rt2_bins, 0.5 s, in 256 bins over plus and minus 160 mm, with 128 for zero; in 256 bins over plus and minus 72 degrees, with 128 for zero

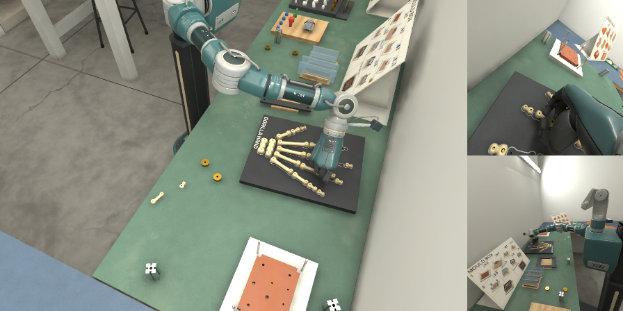R 719 -260 29, 9 0 -100, 20 -98 1, 0, tips 18 36 106, 19 53 108, 6 45 63, -10 43 56, -22 42 51. Base. Camera 844 -867 877, -38 47 -80, 79 62 -1

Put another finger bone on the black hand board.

0 128 126 125 128 128 128 255 128 128 128 128 128 128 128 128 128 128 128 128 128 128 128 128 128 128
